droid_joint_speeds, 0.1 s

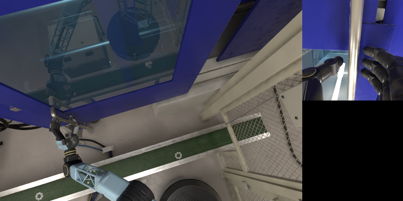R joints 17 79 29 61 31 -69 -135, 1098 -241 1100, 71 -70 0, 70 71 0, 43, tips 0 -34 176, 30 32 178, 0 32 178, -30 32 178. Torso joints 681. Camera 564 -317 2203, 13 -22 -97, -88 -47 -1

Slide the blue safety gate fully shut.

[0.08, -0.22, 0.18, 0.57, 0.02, -0.30, 0.04, 0.59, 0.000, -0.039, 0.001, 0.000, 0.041, 0.001, 0.000, 0.041, 0.001, 0.000, 0.041, 0.001, -0.019]
